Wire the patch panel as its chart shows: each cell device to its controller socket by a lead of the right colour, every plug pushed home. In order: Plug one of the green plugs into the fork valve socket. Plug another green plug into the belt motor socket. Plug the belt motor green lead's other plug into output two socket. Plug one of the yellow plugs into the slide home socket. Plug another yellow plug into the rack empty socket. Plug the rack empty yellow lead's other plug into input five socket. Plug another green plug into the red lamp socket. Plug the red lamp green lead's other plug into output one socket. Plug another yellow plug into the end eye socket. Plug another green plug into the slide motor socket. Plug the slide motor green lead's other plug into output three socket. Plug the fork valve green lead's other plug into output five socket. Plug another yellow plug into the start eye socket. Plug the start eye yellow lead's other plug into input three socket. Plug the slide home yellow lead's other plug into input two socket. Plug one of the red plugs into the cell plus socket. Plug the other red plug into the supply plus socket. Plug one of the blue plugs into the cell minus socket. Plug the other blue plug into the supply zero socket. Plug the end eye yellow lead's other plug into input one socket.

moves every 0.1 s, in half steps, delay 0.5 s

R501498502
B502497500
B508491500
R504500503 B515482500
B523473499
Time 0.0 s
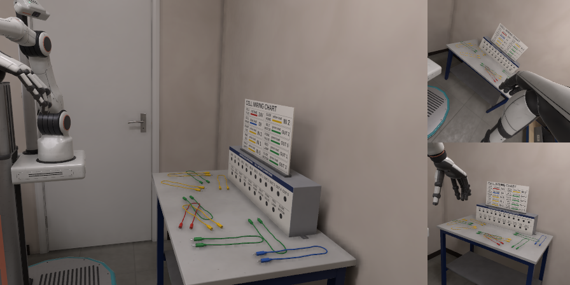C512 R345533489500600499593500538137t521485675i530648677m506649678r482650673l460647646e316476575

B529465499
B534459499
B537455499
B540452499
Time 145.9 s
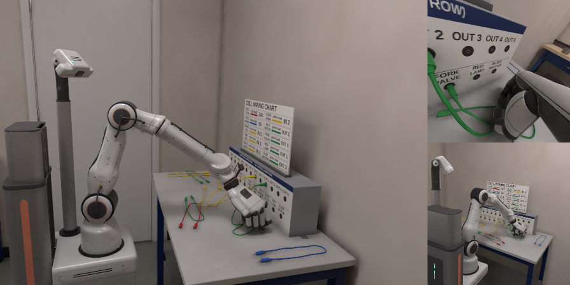C512 R548648533518597519572500431001t525550654i526583657m509561605r486557594l470556584e418540528

Rt499503501i500496500
Rt499503501i500496500
Rt500504500i501496499
Rt499504500
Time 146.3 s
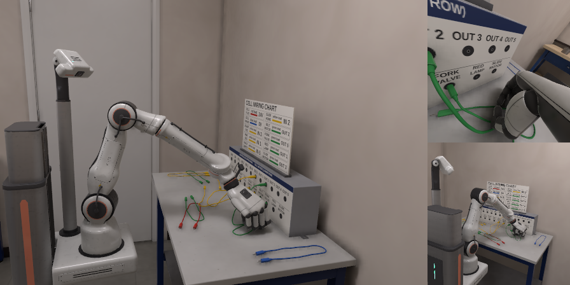C512 R548648533518597519572500431000t525553654i526576656m509561605r486557594l470556584e418540528

Rt499501499i500498498
Rt500504498i501495497m500500498r500500498l500500498
Rt500506497i501492496m500499495r500500496l500500496
Rt500507497i501492496r500500496l501500496
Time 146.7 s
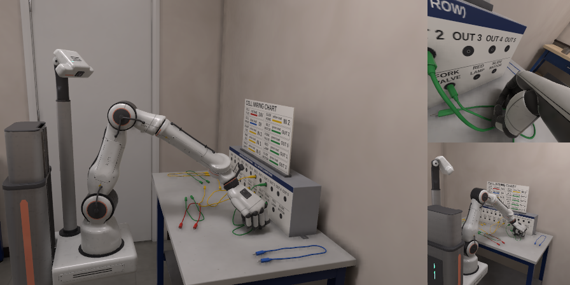C512 R548648533518597519572500431000t525556655i527574657m509561605r486557594l470556584e418540528

Rm500500495r500500496l501501496
Rm500500495r500500496l501501496
Rm500500495r500501496
Rm500500496r500501496l500501497
Rm500500496r500501496l500501497
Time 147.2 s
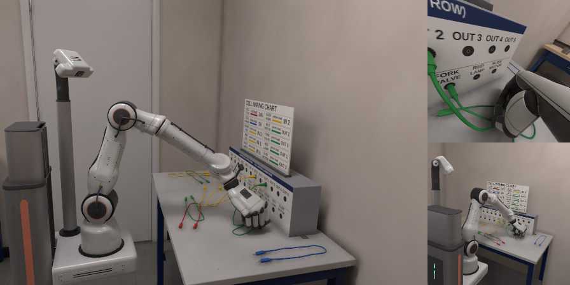C512 R548648533518597519572500431000t525556654i527573657m509561601r486557590l470556581e418540528

R496502497m500500496r500501496l500501497
R494496494m500501497l500501497
R494486489m500502498r499502498l500501498
R493476488i501493496m499502498r499502498
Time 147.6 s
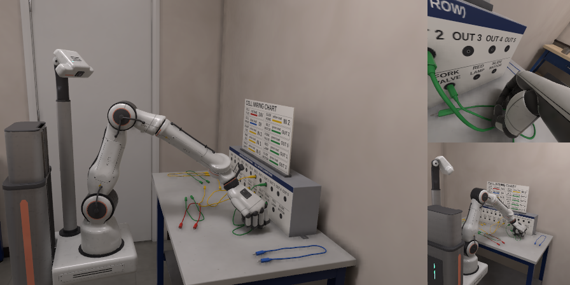C512 R548648533518597519572500431000t525556654i527573657m510561595r486557585l470557577e418540528

R493472488t500504498i501495497m499502498l500501499
R493474490i501496498m500501500r500501500l501500500
R494478494m500500502r500501501l501499501
R497486495l501499502
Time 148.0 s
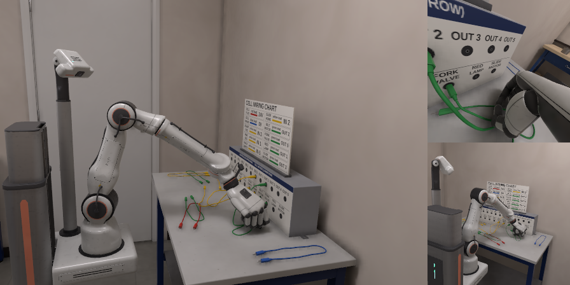C512 R547647532518597519572500431000t525556655i527573657m510562591r486559581l469559573e417539528

Rm500499502r500500501
hold
Rm500500501
hold
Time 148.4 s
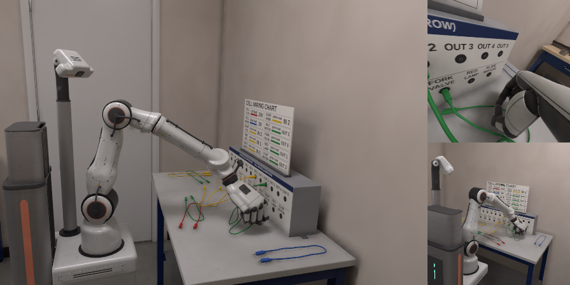C512 R546642530518597519572500431000t525556655i527573657m509564590r486560581l469559573e414539527

hold
hold
R494496492501504502500
R488492482501510502500
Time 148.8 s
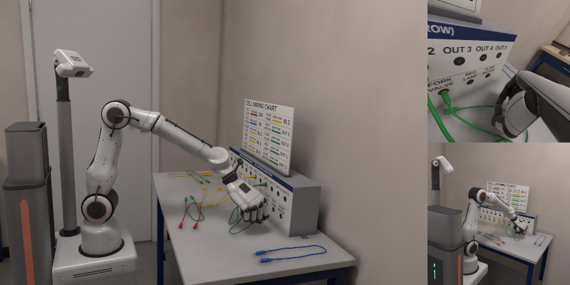C512 R546641530518597518572500431000t525556655i527573657m509563592r486560582l469558574e413539527

R481486469503518501500
R477482462504526503500
R474478460505532504500i501496497
R475474461505534504500t500505498i501495497m500500499
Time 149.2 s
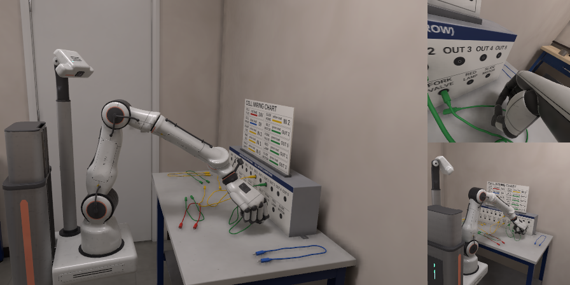C512 R546641529518597518571500430000t525556655i527573657m509563592r486560582l469558574e413539527

R475474466504536503500i501494497m500501498r499501498l500501499
R478474471505536504500t500506497i501493496
R479472477505536504500t500507497
R481470481505536504500t500508496i501492495m500500499l500500499
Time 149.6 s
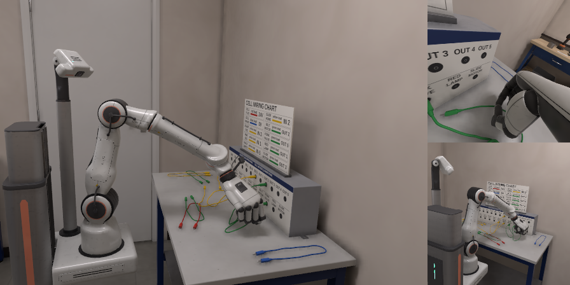C512 R541638522520596518557503418000t525556655i527573657m509563592r486560582l469558574e410538526

R483472484505534504500r500501499
R484472486506534503500
R483472489511534503500
R484474491513534502500
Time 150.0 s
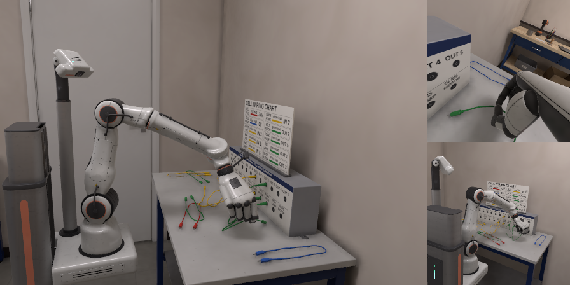C512 R537631515523596516532508406000t525556655i527573657m509564590r485561580l469559573e408538526

R484474491514534501500
R484474491514532501500
R485474492513532500500
R486476494513534500500
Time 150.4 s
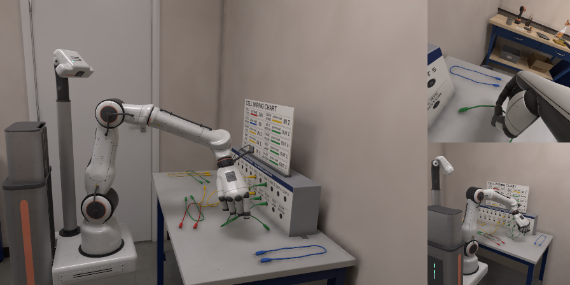C512 R533625511526595516506515401000t525556655i527573657m509564590r485561580l468559572e409538526

R486476494511534499500
R485478492510534497500
R485478492508534498500
R485480492506534499500
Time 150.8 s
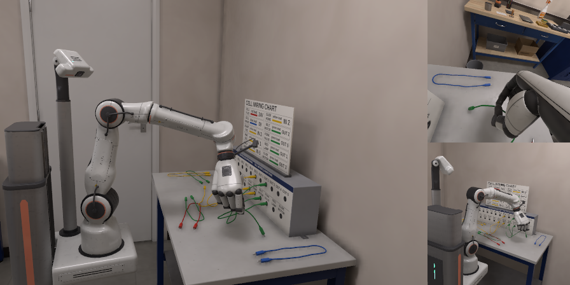C512 R530619510531593519481525405000t525556655i527573657m509564590r485561580l468559572e409538525

R485484492503536501500
R484488491500536500500
R486492491500536500500
R486494491501536502500
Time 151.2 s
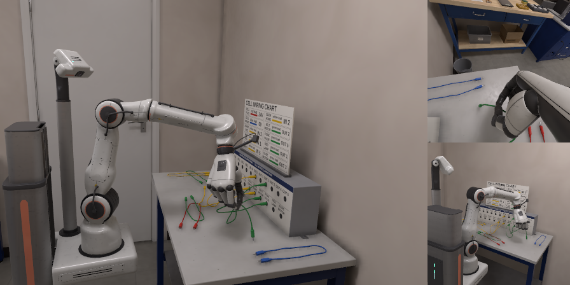C512 R527614508538591517458533415000t525556655i527573657m509564589r485561580l468559572e409538525

R487498493501536502500
R487500493500534500500
R489502492500534500500
R488504490501536502500
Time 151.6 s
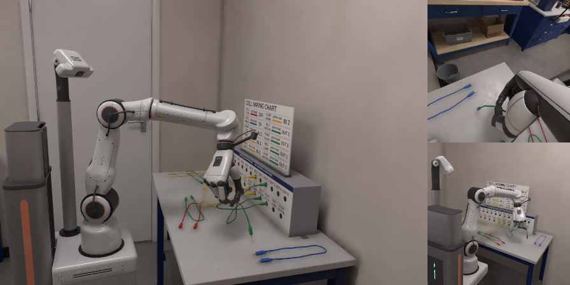C512 R523611505542590506436535431000t525556655i527573657m509564589r485561580l468559572e411538525

R489506492501536502500
R489508492500536500500
R489514492500536500500
R488520495498534501500
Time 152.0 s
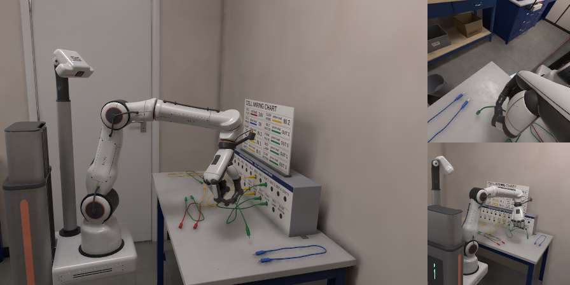C512 R521611503542590495420535451000t525556655i527573657m509564589r485561580l468559572e415539525

R487538500500532504500
R487558505500528509500
R492568511500522516500
R499570519499518523500
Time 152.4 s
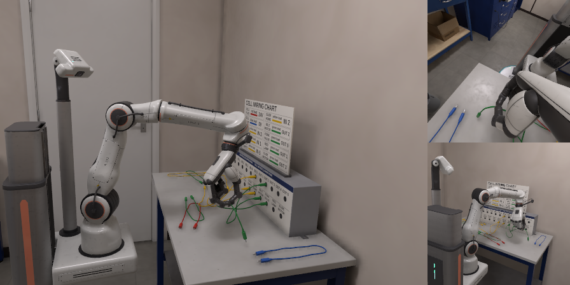C512 R519613501540591485410535472000t525556655i527573657m509564589r485561580l468559572e419540525

R502570521499514528500
R501570520500508530500
R502564517502504524500t500507497i501493496m500500499r500500499
R501556515501502518500t500506497i501494496
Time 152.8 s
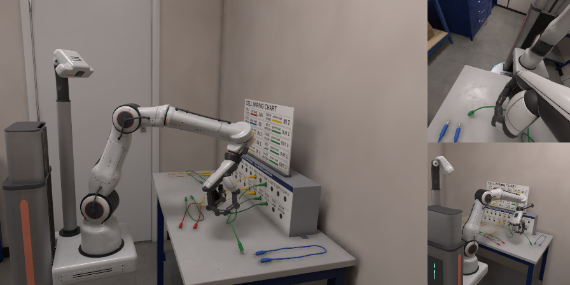C512 R516625501528593476404528495000t525556655i527573657m509564589r485561580l468559572e428543524

R499538512501500511500t500504498i501496497
R499520507501498506500m500500502r500499501l501500501
R499508503i501495497
R498506501501500502500i501496498r500499502l501499502
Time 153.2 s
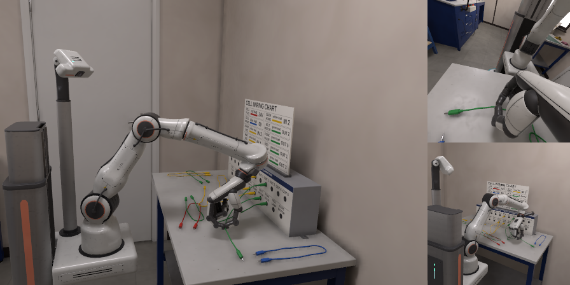C512 R515641506506596474400507503000t525556655i527573657m509564589r485561580l468559572e445552525

R498502501m500499502
hold
Rl501500501
hold
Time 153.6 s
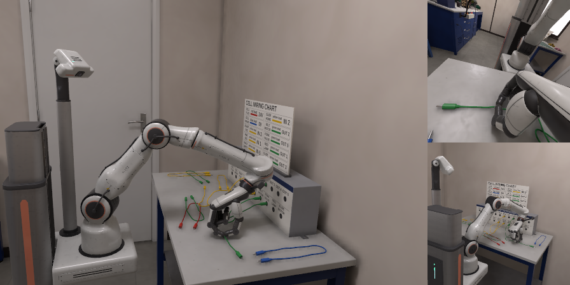C512 R515647508500596474400500503000t525556655i527573657m509564590r486560580l469559573e450556526

Rm500500501r500500501
Rt500500499i500500498m500500503r500499503l501499502
Rt500494500i499509499m500497506r500500505l500499502
Rt499490500i498514500m499499510r500498509l501498507
Rt499490501i498513501m499501507l500499505
Rm500502505r500498505l500500504
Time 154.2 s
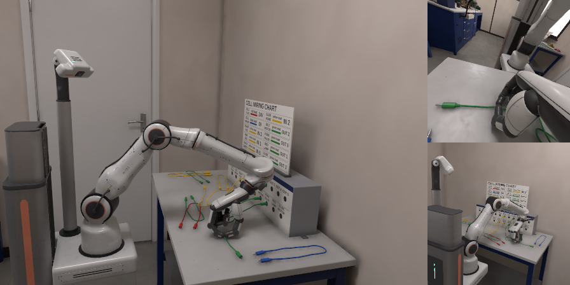C512 R515647508499597474400500503000t525556655i527573657m509563592r486560582l469558574e451556526

Rt500498500m500500503r500500502l500500503
Rm500500503r500500502
Rm500500502r500500501
Rl501499501
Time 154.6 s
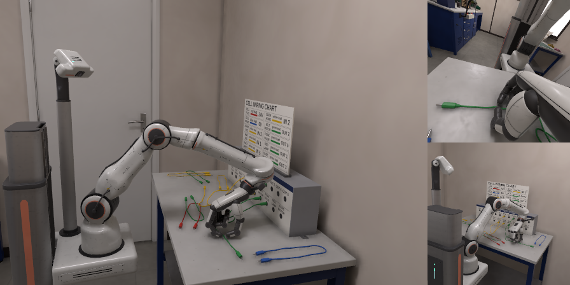C512 R515647508499597474400500503006t524547655i525586657m509561602r486558591l470556581e451556526

hold
R497490499
R498478501
R500466509
R499462519
R499464528
